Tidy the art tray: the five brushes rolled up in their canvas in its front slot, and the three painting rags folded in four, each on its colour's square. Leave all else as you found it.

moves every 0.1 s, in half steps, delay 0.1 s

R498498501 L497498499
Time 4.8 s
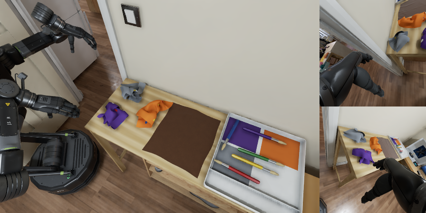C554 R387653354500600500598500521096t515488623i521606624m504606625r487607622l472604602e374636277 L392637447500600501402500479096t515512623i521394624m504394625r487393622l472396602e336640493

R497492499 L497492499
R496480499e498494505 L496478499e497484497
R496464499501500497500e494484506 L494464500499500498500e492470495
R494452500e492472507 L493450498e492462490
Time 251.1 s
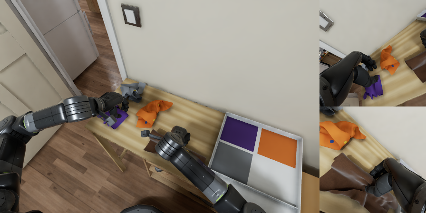C554 R509680330500600499542501591022t516516625i522554627m504553627r487553621l472549609e554644251 L454646349506599512452514413019t515470625i524436625m506436625r490460566l478461559e365629319

Rt500522496i499486495m501491496
hold
hold
hold
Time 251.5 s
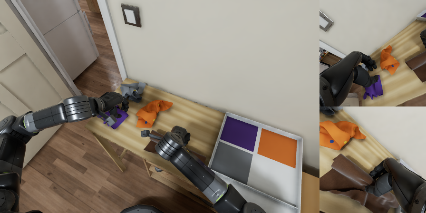C554 R509680330500600499542501591022t516516625i523554627m504553627r487553621l472549609e554644251 L454646349506599512452514413019t515470625i524436625m506436625r490460566l478461559e365629319

hold
hold
hold
hold
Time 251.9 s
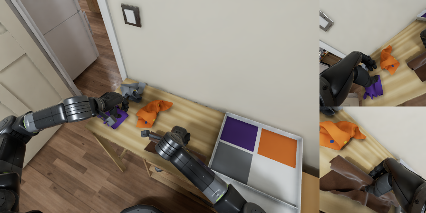C554 R509680330500600499542501591022t516516625i523554627m504553627r487553621l472549609e554644251 L454646349506599512452514413019t515470625i524436625m506436625r490460566l478461559e365629319

hold
hold
hold
hold
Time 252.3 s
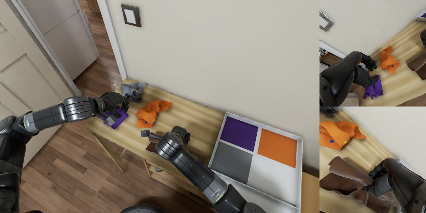C554 R509680330500600499542501591022t516516625i523554627m504553627r487553621l472549609e554644251 L454646349506599512452514413019t515470625i524436625m506436625r490460566l478461559e365629319

hold
hold
hold
hold
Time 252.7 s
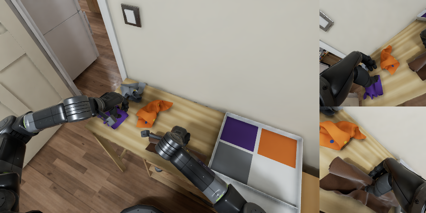C554 R509680330500600499542501591022t516516625i523553627m504553627r487553621l472549609e554644251 L454646349506599512452514413019t515470625i524436625m506436625r490460566l478461559e365629319

hold
hold
hold
hold
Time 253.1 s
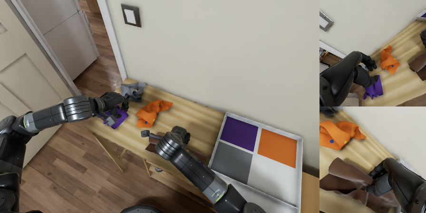C554 R509680330500600499542501591022t516516625i523553627m504553627r487553621l472549609e554644251 L454646349506599512452514413019t515470625i524436625m506436625r490460566l478461559e365629319

hold
hold
hold
hold
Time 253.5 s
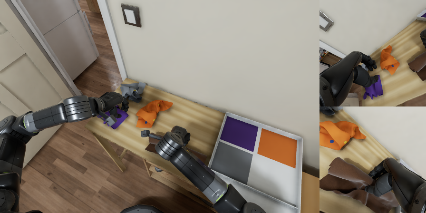C554 R509680330500600499542501591022t516516625i523553627m504553627r487553621l472549609e554644251 L454646349506599512452514413019t515470625i524436625m506436625r490460566l478461559e365629319

hold
hold
hold
hold
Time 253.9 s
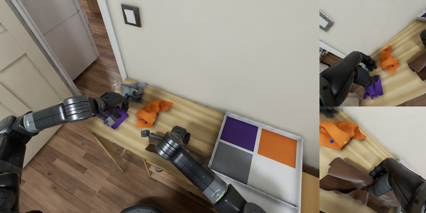C554 R509680330499600499542501591022t516516625i523553627m504553627r487553621l472549609e554644251 L454646349506599512452514413019t515470625i524436625m506436625r490460566l478461559e365629319

hold
hold
hold
hold
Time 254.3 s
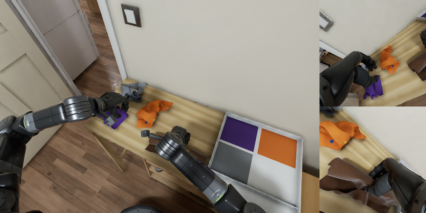C554 R509680330500600499542501591022t516516625i523553627m504553627r487553621l472549609e554644251 L454646349506599512452514413019t515470625i524436625m506436625r490460566l478461559e365629319

hold
hold
hold
hold
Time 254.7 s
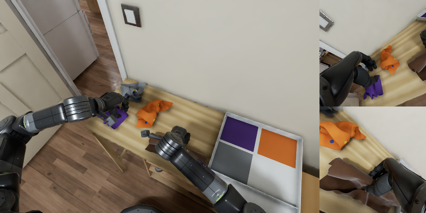C554 R509680330499600499542501591022t516516625i523553627m504553627r487553621l472549609e554644251 L454646349506599512452514413019t515470625i524436625m506436625r490460566l478461559e365629319

hold
hold
hold
hold
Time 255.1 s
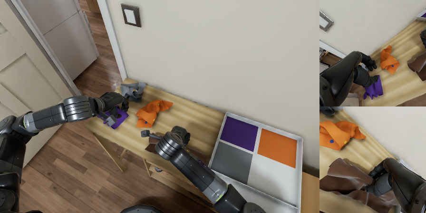C554 R509680330500600499542501591022t516516625i523553627m504553627r487553621l472549609e554644251 L454646349506599512452514413019t515470625i524436625m506436625r490460566l478461559e365629319

hold
hold
hold
hold
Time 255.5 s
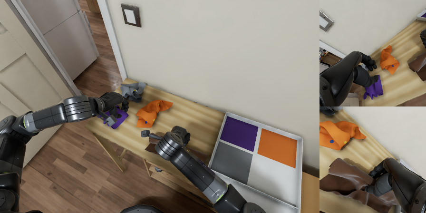C554 R509680330499600499542501591022t516516625i523553627m504553627r487553621l472549609e554644251 L454646349506599512452514413019t515470625i524436625m506436625r490460566l478461559e365629319

hold
hold
hold
hold
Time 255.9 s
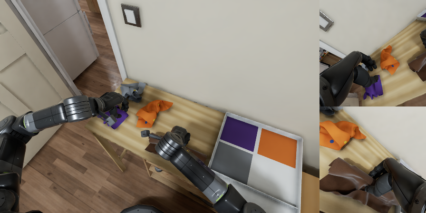C554 R509680330500600499542501591022t516516625i523553627m504553627r487553621l472549609e554644251 L454646349506599512452514413019t515470625i524436625m506436625r490460566l478461559e365629319

hold
hold
hold
hold
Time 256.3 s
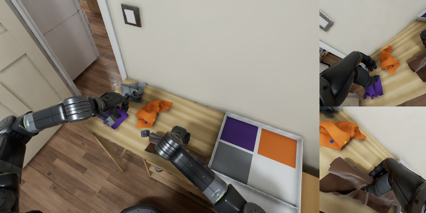C554 R509680330500600499542501591022t516516625i523553627m504553627r487553621l472549609e554644251 L454646349506599512452514413019t515470625i524436625m506436625r490460566l478461559e365629319

hold
hold
hold
hold
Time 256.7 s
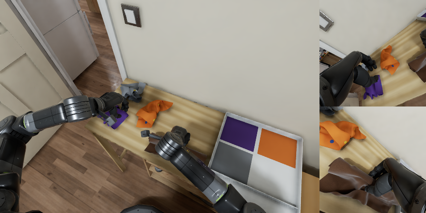C554 R509680330499600499542501591022t516516625i523553627m504553627r487553621l472549609e554644251 L454646349506599512452514413019t515470625i524436625m506436625r490460566l478461559e365629319

hold
hold
hold
hold
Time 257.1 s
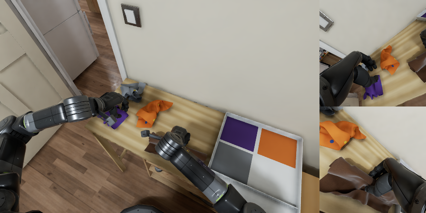C554 R509680330500600499542501591022t516516625i523553627m504553627r487553621l472549609e554644251 L454646349506599512452514413019t515470625i524436625m506436625r490460566l478461559e365629319

hold
hold
hold
hold
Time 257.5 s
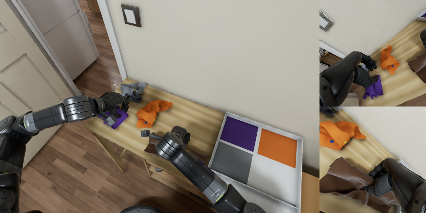C554 R509680330500600499542501591022t516516625i523553627m504553627r487553621l472549609e554644251 L454646349506599512452514413019t515470625i524436625m506436625r490460566l478461559e365629319

hold
hold
hold
hold
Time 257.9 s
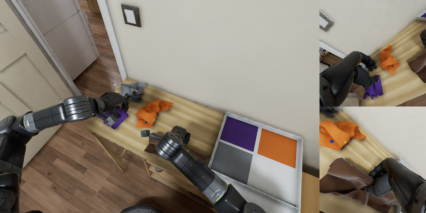C554 R509680330500600499542501591022t516516625i523553627m504553627r487553621l472549609e554644251 L454646349506599512452514413019t515470625i524436625m506436625r490460566l478461559e365629319

hold
hold
hold
hold
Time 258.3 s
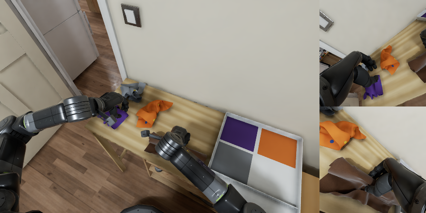C554 R509680330499600499542501591022t516516625i523553627m504553627r487553621l472549609e554644251 L454646349506599512452514413019t515470625i524436625m506436625r490460566l478461559e365629319

hold
hold
hold
hold
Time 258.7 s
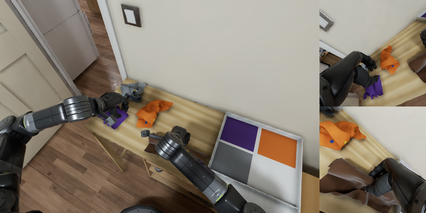C554 R509680330500600499542501591022t516516625i523553627m504553627r487553621l472549609e554644251 L454646349506599512452514413019t515470625i524436625m506436625r490460566l478461559e365629319

hold
hold
hold
hold
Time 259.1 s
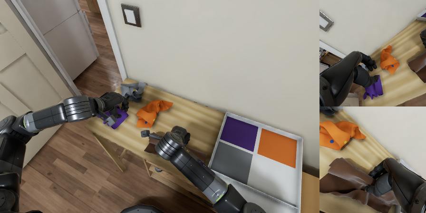C554 R509680330499600499542501591022t516516625i523553627m504553627r487553621l472549609e554644251 L454646349506599512452514413019t515470625i524436625m506436625r490460566l478461559e365629319

hold
hold
hold
hold
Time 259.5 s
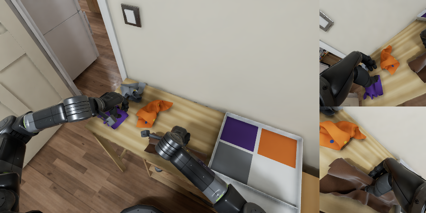C554 R509680330499600499542501591022t516516625i523553627m504553627r487553621l472549609e554644251 L454646349506599512452514413019t515470625i524436625m506436625r490460566l478461559e365629319

hold
hold
hold
hold
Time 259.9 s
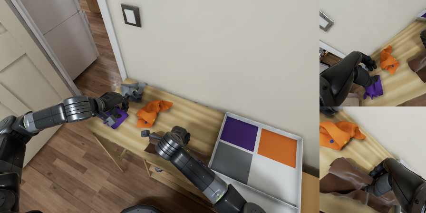C554 R509680330500600499542501591022t516516625i523553627m504553627r487553621l472549609e554644251 L454646349506599512452514413019t515470625i524436625m506436625r490460566l478461559e365629319

hold
hold
R501490497
R501484497t500520497i497489496m500491497
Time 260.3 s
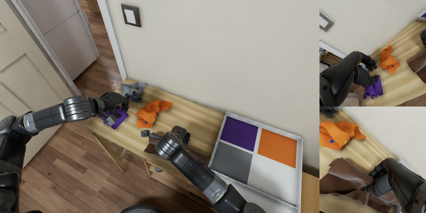C554 R509680330499600499542501591022t516516625i523553627m504553627r487553621l472549609e554644251 L454646349506599512452514413019t515470625i524436625m506436625r490460566l478461559e365629319

R499482496t500519497m500492497r501500500
R499484496
R501482496t500518497i499489496
R501482497r499501500
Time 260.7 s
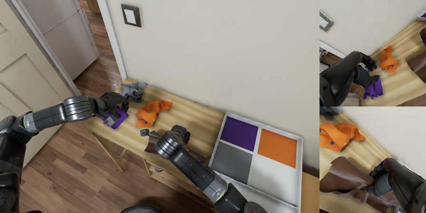C554 R509677329499600499542501591022t516516625i521554627m503553628r488553621l472549609e554643252 L454646349506599512452514413019t515470625i524436625m506436625r490460566l478461559e365629319

Rt500518498
Ri499490497
Rt500517498
hold
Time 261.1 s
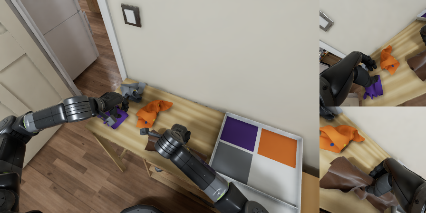C554 R509675329499600499542501591022t516515626i522553627m503553628r487554621l472549609e555642252 L454646349506599512452514413019t515470625i524436625m506436625r490460566l478461559e365629319

hold
hold
hold
R501496497
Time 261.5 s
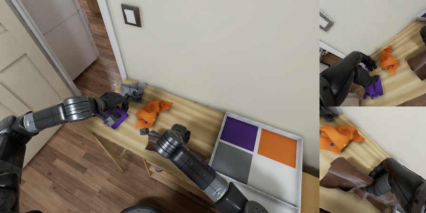C554 R509675329499600499542501591022t516515626i522553627m503553628r487554621l472549609e555642252 L454646349506599512452514413019t515470625i524436625m506436625r490460566l478461559e365629319

hold
hold
hold
hold
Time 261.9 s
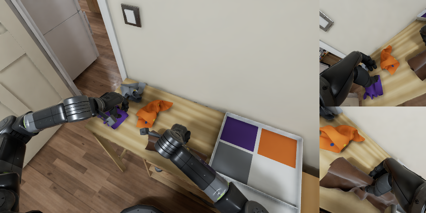C554 R509675329499600499542501591022t516515626i522553627m503553628r487554621l472549609e555642252 L454646349506599512452514413019t515470625i524436625m506436625r490460566l478461559e365629319

hold
hold
hold
hold
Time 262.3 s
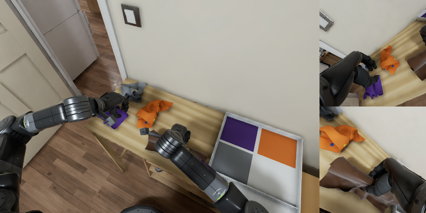C554 R509675329499600499542501591022t516515626i522553627m503553628r487554621l472549609e555642252 L454646349506599512452514413019t515470625i524436625m506436625r490460566l478461559e365629319

hold
hold
hold
hold
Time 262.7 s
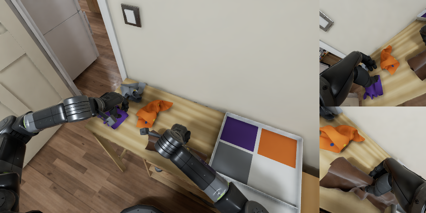C554 R509675329499600499542501591022t516515626i522553627m503553628r487554621l472549609e555642252 L454646349506599512452514413019t515470625i524436625m506436625r490460566l478461559e365629319

hold
hold
hold
hold
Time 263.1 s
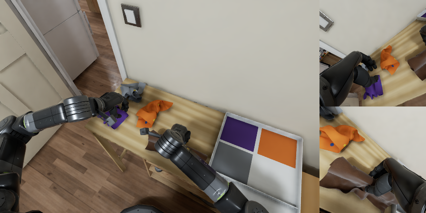C554 R509675329499600499542501591022t516515626i522553627m503553628r487554621l472549609e555642252 L454646349506599512452514413019t515470625i524436625m506436625r490460566l478461559e365629319

hold
hold
hold
hold
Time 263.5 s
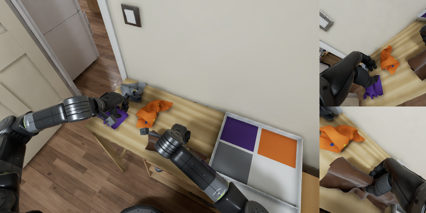C554 R509675329499600499542501591022t516515626i522553627m503553628r487554621l472549609e555642252 L454646349506599512452514413019t515470625i524436625m506436625r490460566l478461559e365629319

hold
hold
hold
hold
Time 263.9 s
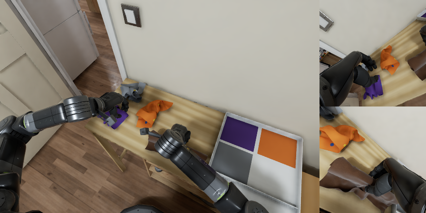C554 R509675329499600499542501591022t516515626i522553627m503553628r487554621l472549609e555642252 L454646349506599512452514413019t515470625i524436625m506436625r490460566l478461559e365629319

hold
hold
hold
hold
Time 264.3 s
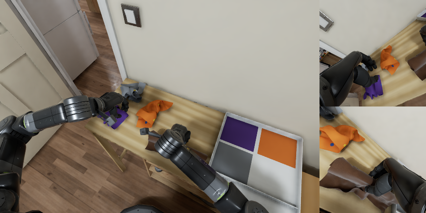C554 R509675329499600499542501591022t516515626i522553627m503553628r487554621l472549609e555642252 L454646349506599512452514413019t515470625i524436625m506436625r490460566l478461559e365629319

hold
hold
hold
hold
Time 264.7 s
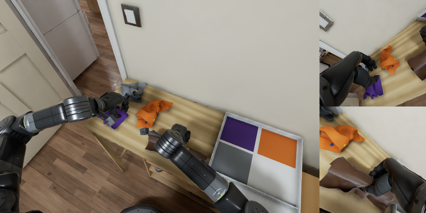C554 R509675329499600499542501591022t516515626i522553627m503553628r487554621l472549609e555642252 L454646349506599512452514413019t515470625i524436625m506436625r490460566l478461559e365629319

hold
hold
hold
hold
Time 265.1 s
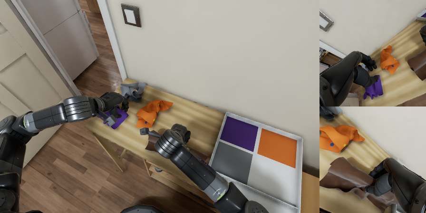C554 R509675329499600499542501591022t516515626i522553627m503553628r487554621l472549609e555642252 L454646349506599512452514413019t515470625i524436625m506436625r490460566l478461559e365629319

hold
hold
hold
hold
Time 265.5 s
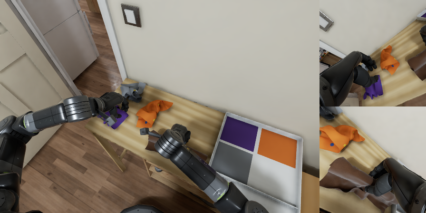C554 R509675329499600499542501591022t516515626i522553627m503553628r487554621l472549609e555642252 L454646349506599512452514413019t515470625i524436625m506436625r490460566l478461559e365629319

hold
hold
hold
hold
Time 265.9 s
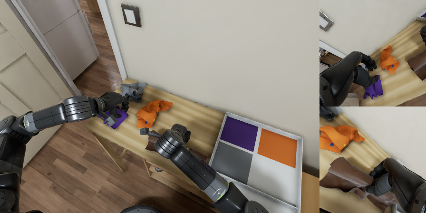C554 R509675329499600499542501591022t516515626i522553627m503553628r487554621l472549609e555642252 L454646349506599512452514413019t515470625i524436625m506436625r490460566l478461559e365629319

hold
hold
hold
hold
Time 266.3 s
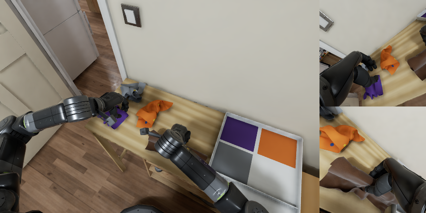C554 R509675329499600499542501591022t516515626i522553627m503553628r487554621l472549609e555642252 L454646349506599512452514413019t515470625i524436625m506436625r490460566l478461559e365629319

hold
hold
hold
hold
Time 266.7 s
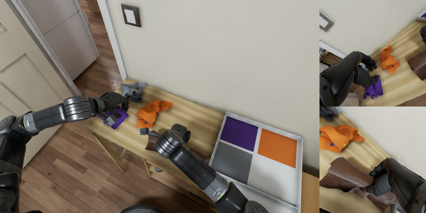C554 R509675329499600499542501591022t516515626i522553627m503553628r487554621l472549609e555642252 L454646349506599512452514413019t515470625i524436625m506436625r490460566l478461559e365629319

hold
hold
hold
R503486497
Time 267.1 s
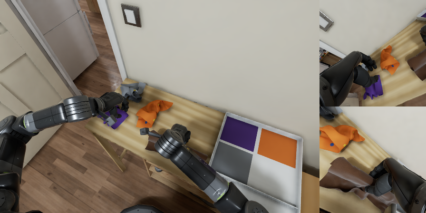C554 R509675329499600499542501591022t516515626i522553627m503553628r487554621l472549609e555642252 L454646349506599512452514413019t515470625i524436625m506436625r490460566l478461559e365629319

R505474496
R507460495502502499500
R511454494e511476507
R518452491
